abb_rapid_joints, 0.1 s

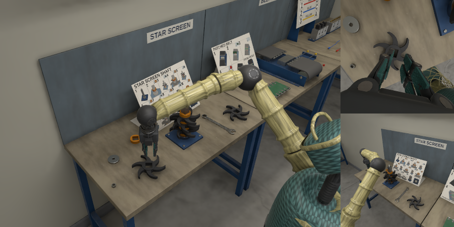R joints 133 17 59 88 123 84 117, 762 5 130, 8 -15 -99, -87 -50 1, 28. Torso joints 330. Base. Camera 212 806 1062, 39 -70 -60, -87 -49 0
MoveAbsJ [132.6,16.6,59.0,88.3,123.5,83.6,117.3], vmax, fine, tool0;
g_MoveTo 27.7;
Set_torso [330.1];
Set_base [0.0,0.0,0.0];

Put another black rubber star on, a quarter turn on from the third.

MoveAbsJ [128.1,14.5,60.3,84.2,126.1,80.5,118.4], vmax, fine, tool0;
Set_base [0.1,0.1,0.0];
